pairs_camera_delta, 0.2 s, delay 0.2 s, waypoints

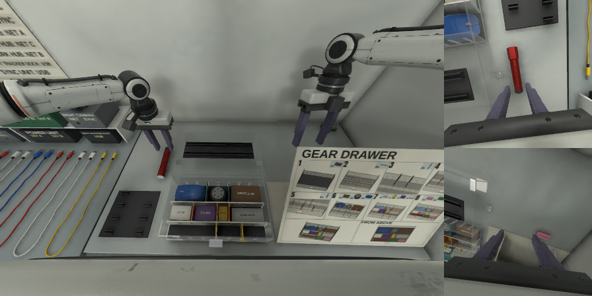R 291 -23 500, 0 81 58, 99 -10 14, 78. L -230 -4 591, 0 62 79, -100 0 0, 42. Base. Head 0 52. Camera 515, 0 -62 -79

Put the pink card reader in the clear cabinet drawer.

R: position x=+73 y=+9 z=+11 rotation rx=-2.5 ry=+7.0 rz=+4.7 | L: position x=+0 y=+0 z=+0 | base forward=+0 left=+0 turn_left=+0.0 | head pan=+1.0 tilt=-0.3
